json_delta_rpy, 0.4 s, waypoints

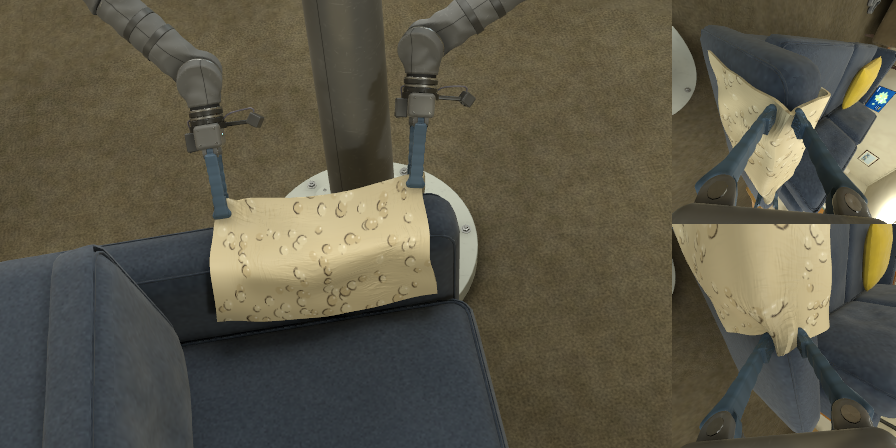R 366 -153 607, 65 28 -71, 65 27 71, 33. L 223 185 605, 72 8 -69, 65 27 71, 24. Camera 1407 499 2091, -56 -23 -79, -27 96 -9

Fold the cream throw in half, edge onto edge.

{"right": {"position": {"x": -0.7, "y": -0.8, "z": 14.1}, "rotation": {"roll": -0.1, "pitch": 0.0, "yaw": 0.0}, "grip": 0.11}, "left": {"position": {"x": -0.4, "y": 0.0, "z": 14.8}, "rotation": {"roll": 0.1, "pitch": 0.0, "yaw": 0.0}, "grip": 0.00}}
